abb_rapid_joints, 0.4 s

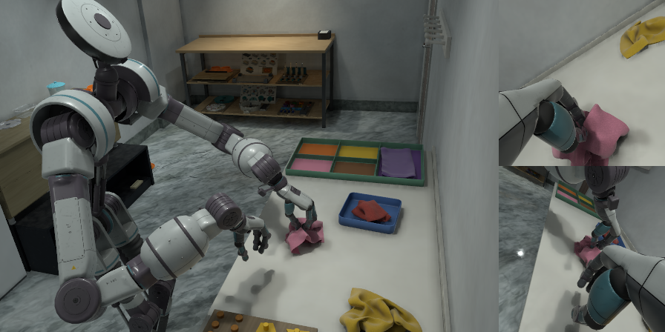R joints 30 41 -24 121 -122 76 163, 543 -154 111, 0 0 -100, 53 85 0, 37, tips 21 29 153, 30 87 155, 5 87 155. L joints 57 33 -61 108 20 -81 61, 678 53 72, 0 0 -100, -100 0 0, 0, tips 21 -54 150, 29 -73 154, 6 -72 153. Torso joints 531. Base. Camera 842 -1306 1024, -21 87 -45, 98 20 -7
T_ROB_R: MoveAbsJ [30.3,40.9,-23.6,121.5,-121.7,76.3,162.6], vmax, fine, tool0;
T_ROB_R: g_MoveTo 37.2;
T_ROB_R: Set_thumb [20.9,29.3,153.3];
T_ROB_R: Set_index [29.7,86.7,154.7];
T_ROB_R: Set_middle [5.5,87.1,154.7];
T_ROB_L: MoveAbsJ [56.8,32.9,-60.5,108.0,20.0,-81.1,60.7], vmax, fine, tool0;
T_ROB_L: g_MoveTo 0.0;
T_ROB_L: Set_thumb [21.5,-54.0,149.8];
T_ROB_L: Set_index [28.7,-72.9,154.1];
T_ROB_L: Set_middle [5.5,-72.0,152.5];
Set_torso [530.5];
Set_base [0.0,0.0,0.0];

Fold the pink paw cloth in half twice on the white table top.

T_ROB_R: Set_thumb [21.0,29.2,153.4];
T_ROB_R: Set_index [29.6,86.8,154.7];
T_ROB_R: Set_middle [5.5,86.8,154.7];
T_ROB_L: MoveAbsJ [54.8,31.8,-61.5,106.6,17.3,-79.5,61.6], vmax, fine, tool0;
T_ROB_L: Set_thumb [24.6,-74.2,140.7];
T_ROB_L: Set_index [29.5,-54.0,146.8];
T_ROB_L: Set_middle [6.2,-66.3,149.9];
Set_base [0.1,-0.2,0.0];
